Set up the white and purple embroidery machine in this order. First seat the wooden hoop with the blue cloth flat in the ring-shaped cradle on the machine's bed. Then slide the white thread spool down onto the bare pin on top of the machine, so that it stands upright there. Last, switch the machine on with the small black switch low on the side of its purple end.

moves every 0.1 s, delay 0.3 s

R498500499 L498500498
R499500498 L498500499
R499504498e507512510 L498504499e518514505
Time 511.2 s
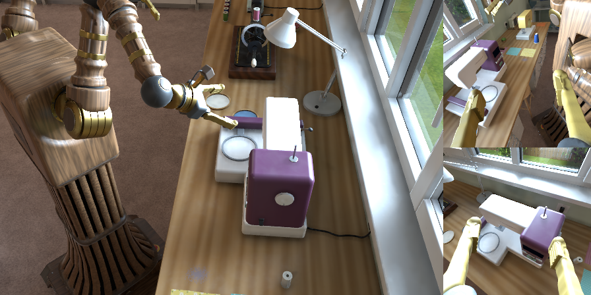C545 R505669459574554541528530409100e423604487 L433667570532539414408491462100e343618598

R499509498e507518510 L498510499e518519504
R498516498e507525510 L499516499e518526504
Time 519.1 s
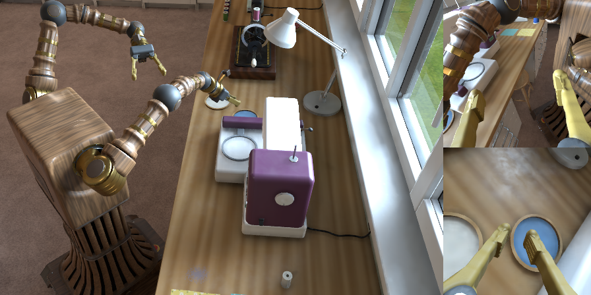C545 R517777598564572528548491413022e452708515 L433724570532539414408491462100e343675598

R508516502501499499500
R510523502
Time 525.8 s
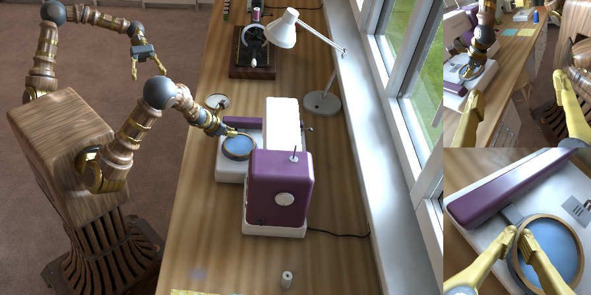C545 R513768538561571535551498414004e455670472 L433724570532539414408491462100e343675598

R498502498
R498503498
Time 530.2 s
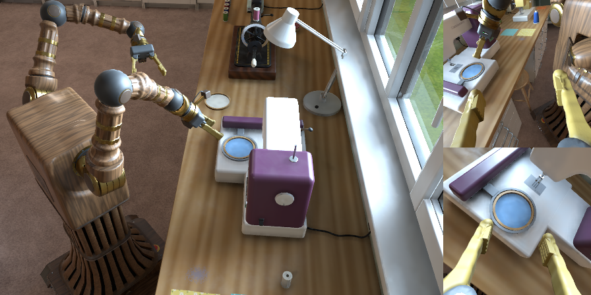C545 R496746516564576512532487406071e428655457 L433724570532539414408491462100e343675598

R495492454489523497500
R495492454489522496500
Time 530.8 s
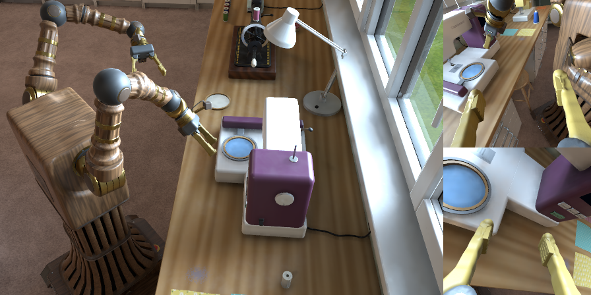C545 R494746495563573472496468405069e427654458 L433724570532539414408491462100e343675598

R494496442489522496496
R494497439490522496500e514505516
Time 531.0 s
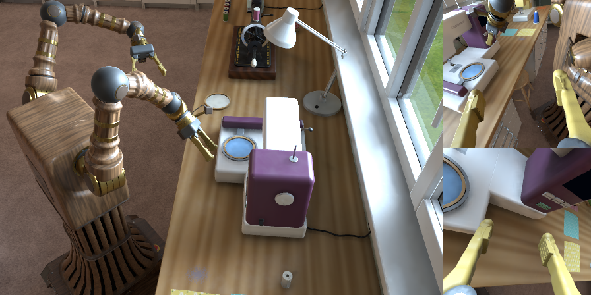C545 R493745487560570460484462409069e426654460 L433724570532539414408491462100e343675598

R493499436490521496500e517506514
R493501432491520495500
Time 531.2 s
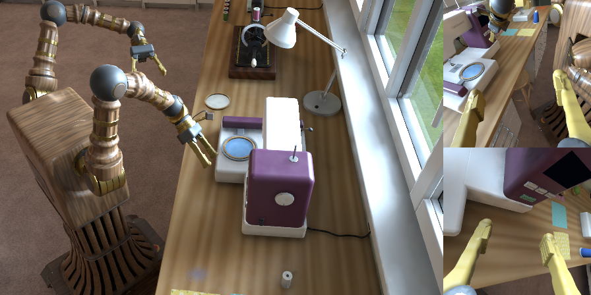C545 R492745478555566449472457414072e424654462 L433724570532539414408491462100e343675598

R494502429492518495500
R495502427495515495500
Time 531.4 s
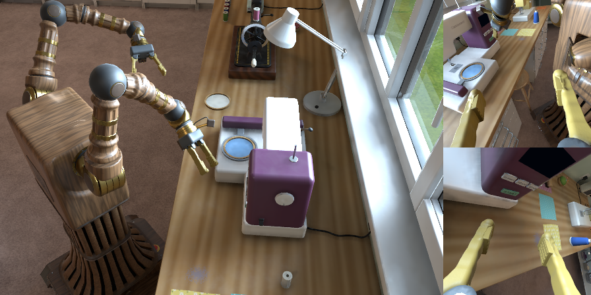C545 R492744471552563441464454419067e424654463 L433724570532539414408491462100e343675598

R496502426497512495500e511503504
R500505427500508495503e510503506
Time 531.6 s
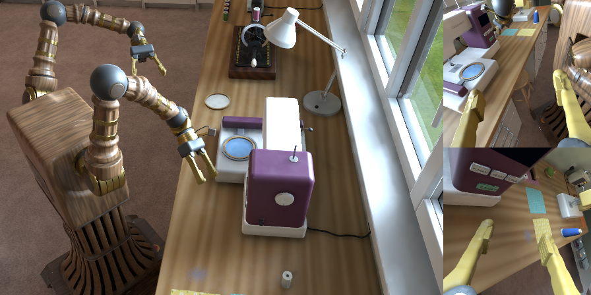C545 R490744457544557431451451428067e424654462 L433724570532539414408491462100e343675598

R507507430503505493497e512505514
R519514436508501493500e523509520
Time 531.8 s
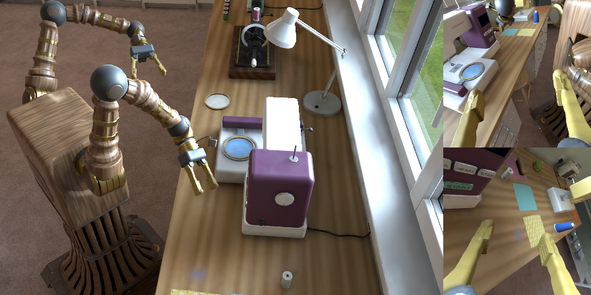C545 R490745446540554426444450434067e425654461 L433724570532539414408491462100e343675598

R530522442511497493500e539514523
R540529451513493495500e553518514
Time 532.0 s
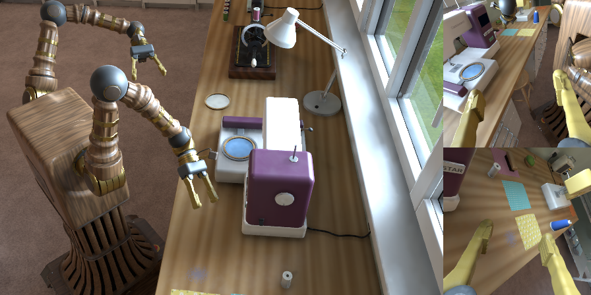C545 R490746434538553424440452436070e425654461 L433724570532539414408491462100e343675598

R547533459515491495500e559520495
R552534466516489496500e559521474
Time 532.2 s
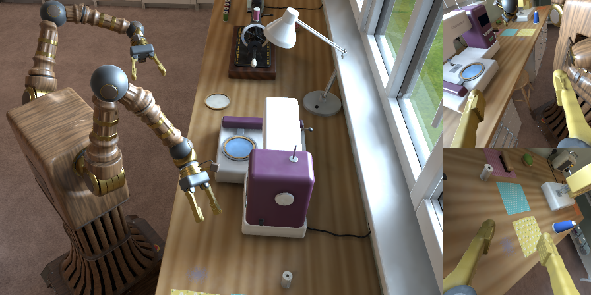C545 R493748424539555426437458435064e425654462 L433724570532539414408491462100e343676598

R556534470517488497500e554522452
R559532473517487498503
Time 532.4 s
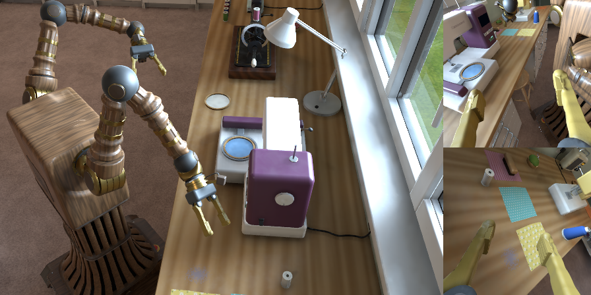C545 R500753417544559432438465430064e431656464 L433724570532539414408491462100e343675598

R561529475517487498503
R561526478516487498496
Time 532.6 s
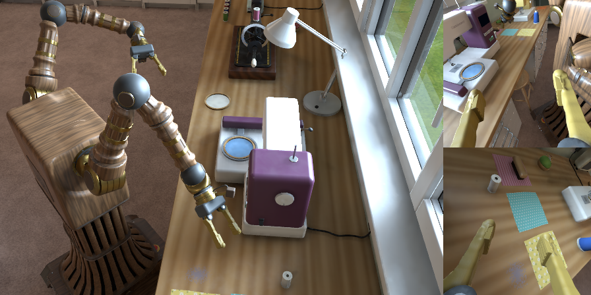C545 R509758411549564441442474423064e439658458 L433724570532539414408491462100e343675598

R559522480515487499500
R549518483513489499500
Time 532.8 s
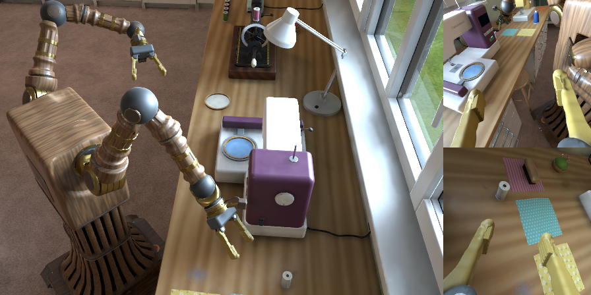C545 R519763407554568450447482417067e445661447 L433724570532539414408491462100e343675598

R537513487510492499500
R522508492506495499500
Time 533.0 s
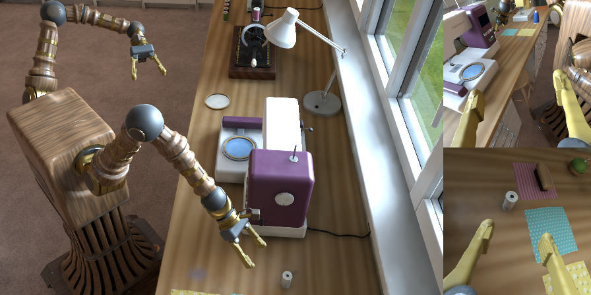C545 R529767404557572460452490413063e449665435 L433724570532539414408491462100e343675598

hold
hold
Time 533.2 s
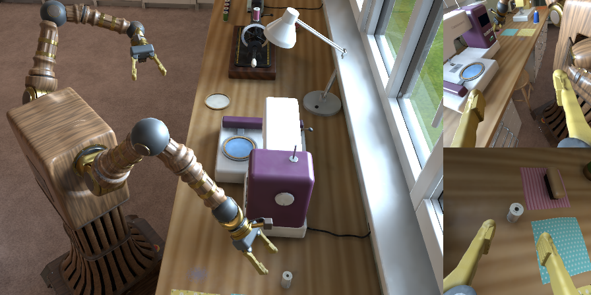C545 R537770401559574469457497410063e453670428 L433724570532539414408491462100e343675598

hold
hold
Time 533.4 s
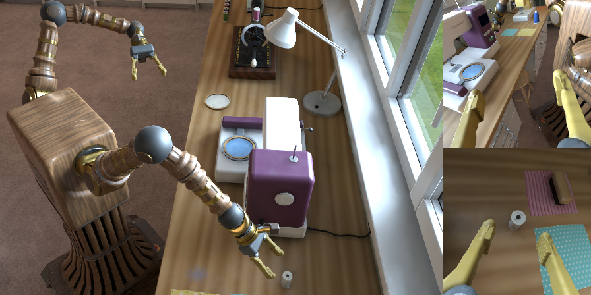C545 R541771400561575473459500409063e455673424 L433724570532539414408491462100e343675598

hold
hold
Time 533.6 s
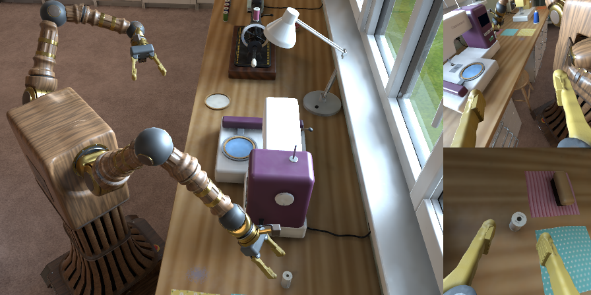C545 R541772400561575474460501408063e456673423 L433724570532539414408491462100e343675598

R503508496500500500497
R508516493500500500494
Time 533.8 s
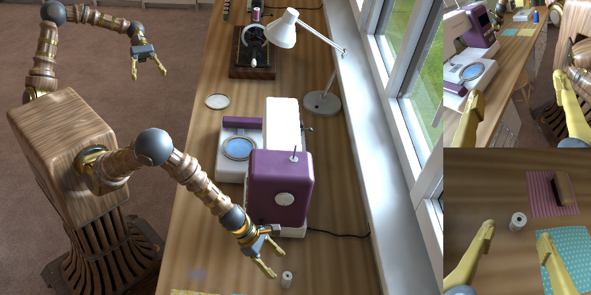C545 R541772400561575474460501408063e456674423 L433724570532539414408491462100e343675598

R512523490500500501500
R513524490500499501493
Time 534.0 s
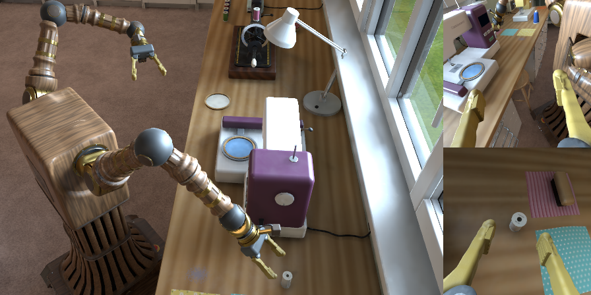C545 R541772400561575474460501408063e456674423 L433724570532539414408491462100e343675598

R512521491
R511518492500500500494
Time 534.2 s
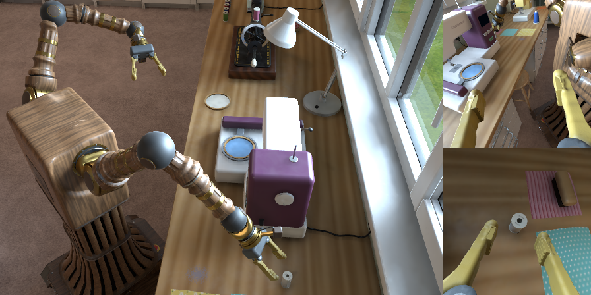C545 R543775399561575474460500408057e457675422 L433724570532539414408491462100e343675598

R510516493
R509513493
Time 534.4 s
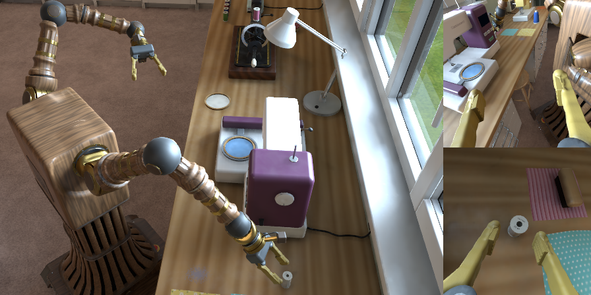C545 R546779398560576474461500408050e460679421 L433724570532539414408491462100e343675598

R505509494
hold
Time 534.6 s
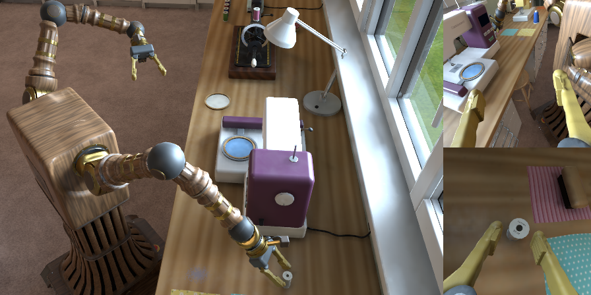C545 R547781397560576474461500408044e463682419 L433724570532539414408491462100e343675598

hold
R498499499500500499466
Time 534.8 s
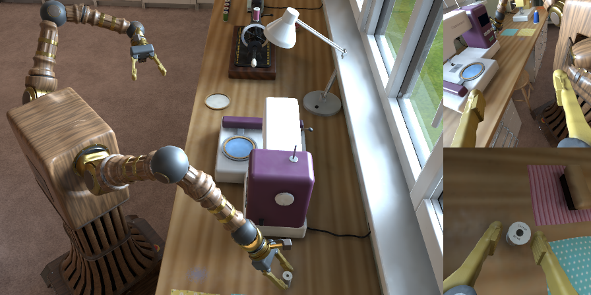C545 R550784396560576474460500408044e465685419 L433724570532539414408491462100e343675598

hold
hold
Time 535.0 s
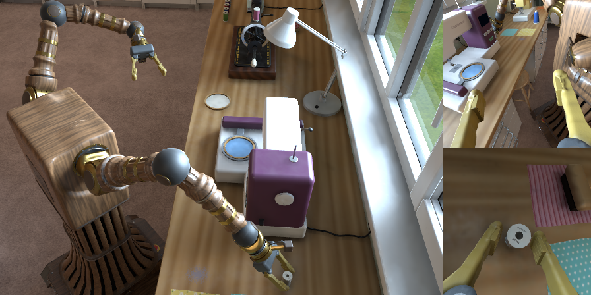C545 R550785395560576474460500408044e466686418 L433724570532539414408491462100e343675598

R498498498
hold
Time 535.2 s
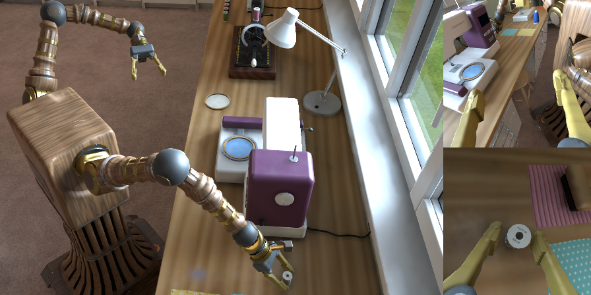C545 R550785395560576474460500408039e466686418 L433724570532539414408491462100e343675598

hold
hold
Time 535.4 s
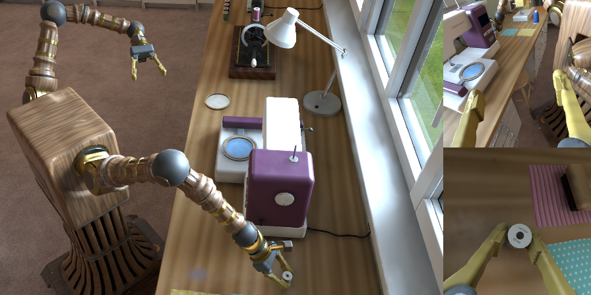C545 R550785396560575474460500408027e465686418 L433724570532539414408491462100e343675598

hold
R498484498
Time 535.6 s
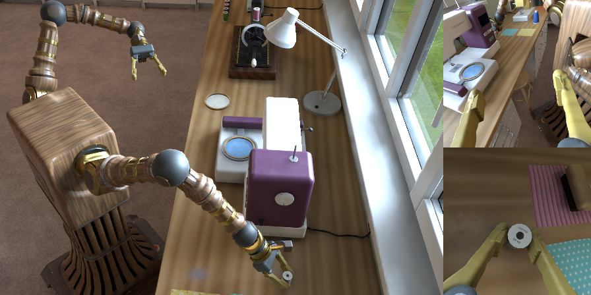C545 R550785396560575474460500408027e465686418 L433724570532539414408491462100e343675598

R498470499
R498454500
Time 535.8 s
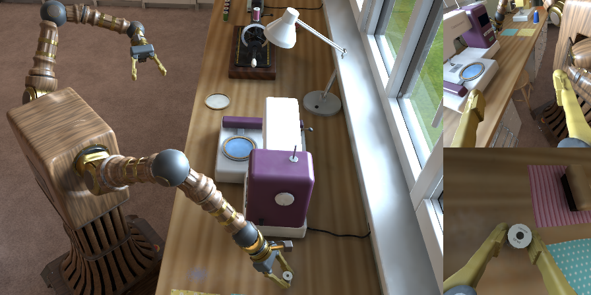C545 R550785395560575474460500408027e465686418 L433724570532539414408491462100e343675598

R497446501
R497440506500498500500
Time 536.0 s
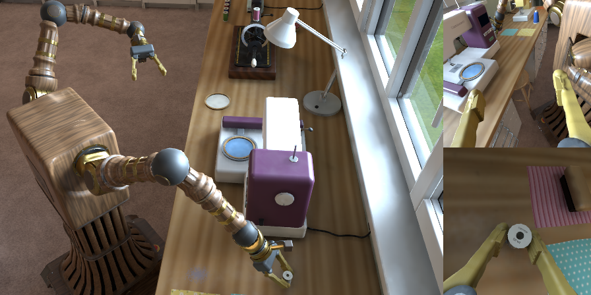C545 R550783395560575474460500408027e465686418 L433724570532539414408491462100e343675598

R496437511500496500500
R495435517500494500500e491478558
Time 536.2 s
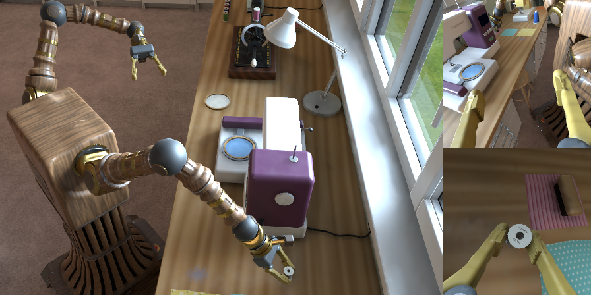C545 R550776396561575474461500408027e464682422 L433724570532539414408491462100e343675598

R493434522500493500500e488480555
R493434524500492500500
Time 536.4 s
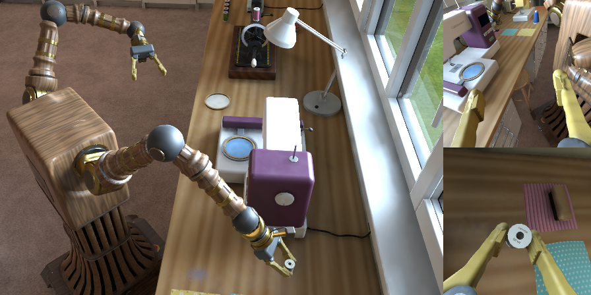C545 R550766397561575475462501408027e462676429 L433724570532539414408491462100e343675598

R493434526500492500500e488487555
R493434527500491500500e490491552
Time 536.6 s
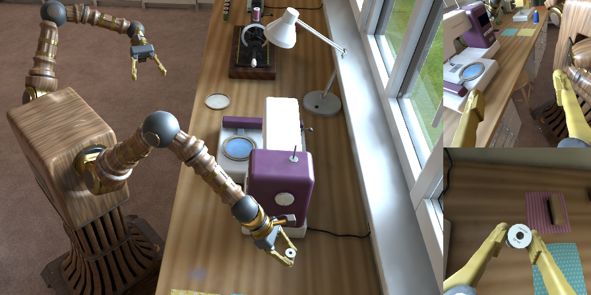C545 R550756400562575477465501406027e459671436 L433724570532539414408491462100e343675598

R493434527500491500500
R493433527500491500500e492499546
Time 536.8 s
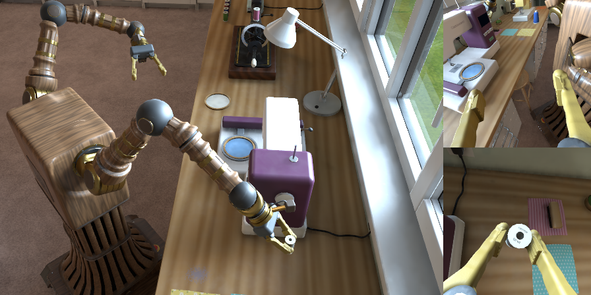C545 R549745404563575480469501405027e455667443 L433724570532539414408491462100e343675598

R493433527500491500500
R493434528500491500500
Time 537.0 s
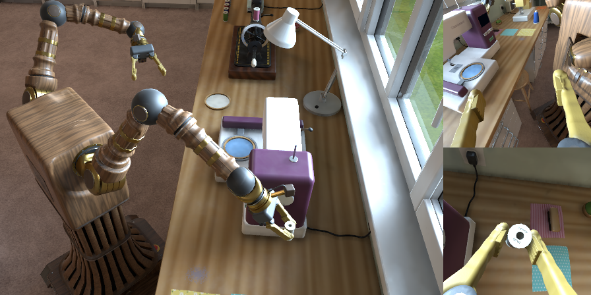C545 R548735409564575483474501404027e451664450 L433724570532539414408491462100e343675598

R493435530500492500500e497503530
R492439535500491500500e498504531
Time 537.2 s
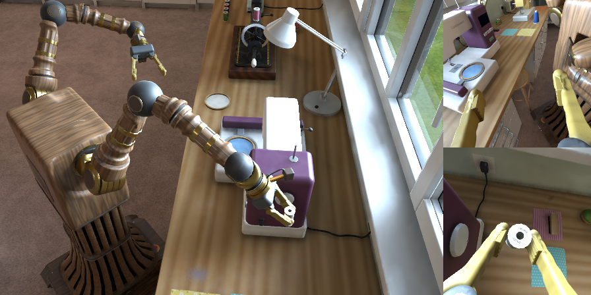C545 R547724413564575486479501402027e448662456 L433724570532539414408491462100e343675598

R490446542500491500500e497504531
R489457551500491500500
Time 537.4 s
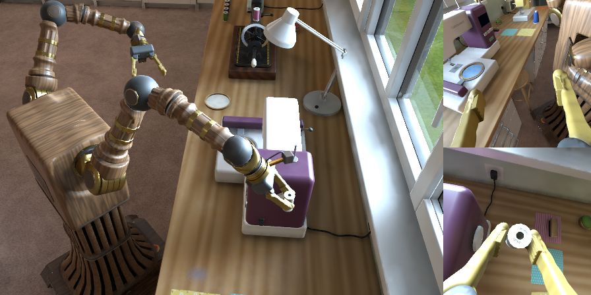C545 R546713418565575490484500401027e445661460 L433724570532539414408491462100e343676598

R487467558501492500500
R486478562501492500500
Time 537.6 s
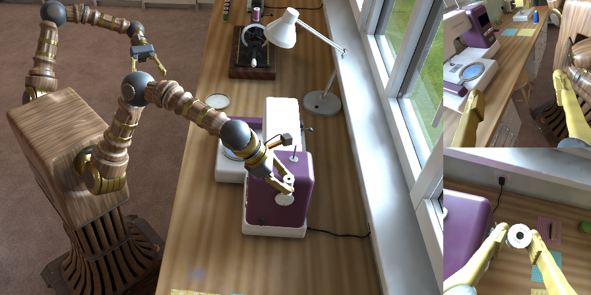C545 R545704424565575492488500401027e443661464 L433724570532539414408491462100e343675598

R487485562501493500500
R488491552500494500500
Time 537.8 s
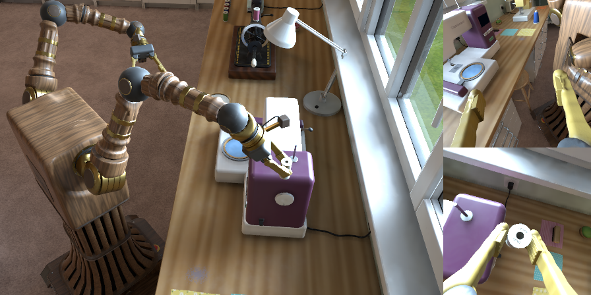C545 R544697432566575496493500400027e440660469 L433724570532539414408491462100e343675598

R491494539500496500500
R494497523500497500500
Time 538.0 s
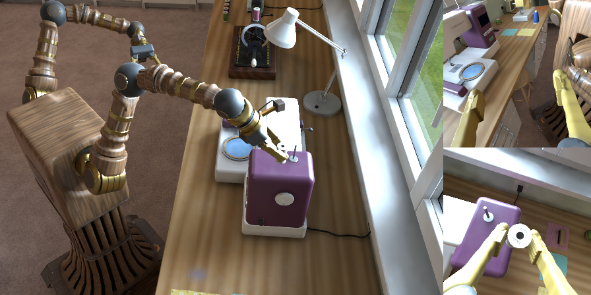C545 R542693443566575499497501400027e437660474 L433724570532539414408491462100e343675598

hold
R498499503
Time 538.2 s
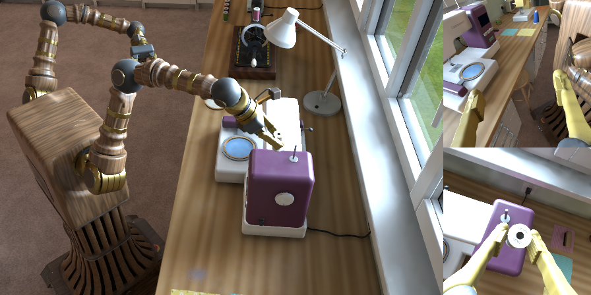C545 R540692450566575500500501400027e433661479 L433724570532539414408491462100e343675598

hold
hold
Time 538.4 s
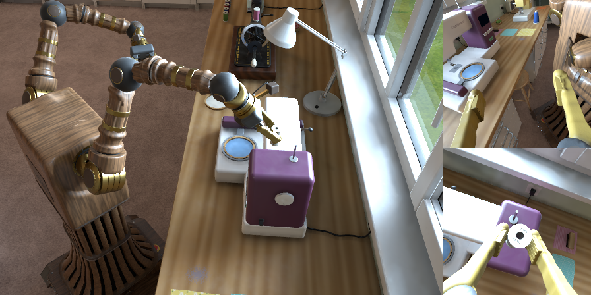C545 R539691455566575501501500400027e432661481 L433724570532539414408491462100e343675598

hold
R508499499
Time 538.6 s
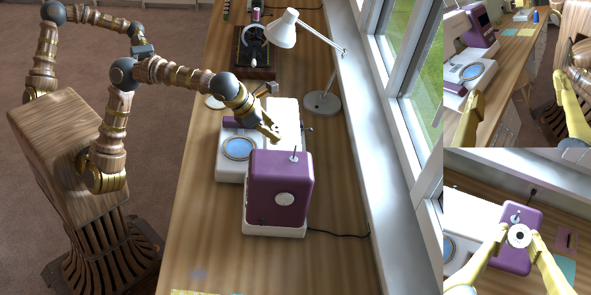C545 R539691456566575502502501400027e431661482 L433724570532539414408491462100e343675598

R519500499
R530500499
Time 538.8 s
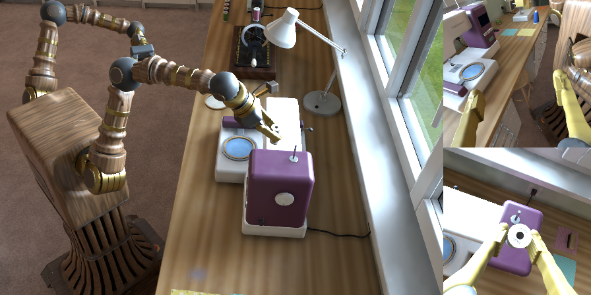C545 R539691456566575502502501400027e431661482 L433724570532539414408491462100e343675598

R535501499
R531502499
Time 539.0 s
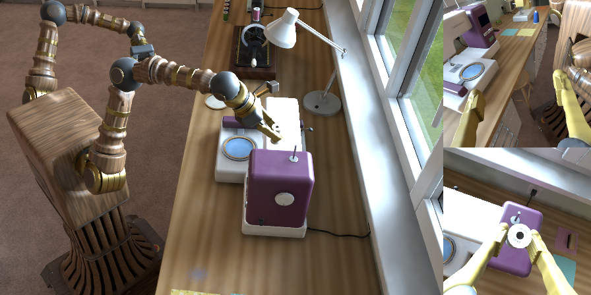C545 R540691456566575502502501400027e432661481 L433724570532539414408491462100e343675598

R525503499
R515506499
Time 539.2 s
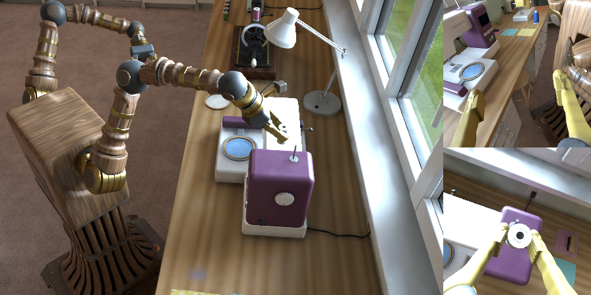C545 R546691456565576502502501400027e436662480 L433724570532539414408491462100e343675598

R507507499500501499500
R502506499
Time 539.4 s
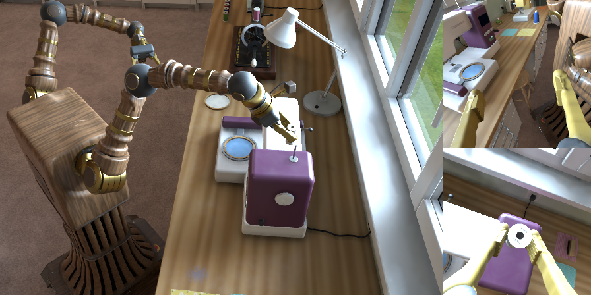C545 R551692456565576502502501400027e442664478 L433724570532539414408491462100e343675598

hold
hold
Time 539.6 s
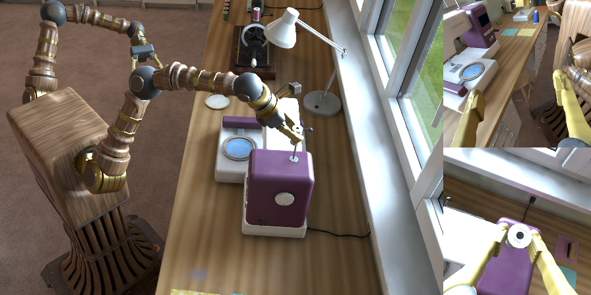C545 R554693456566575502502501400027e445665477 L433724570532539414408491462100e343675598

R498500499
hold
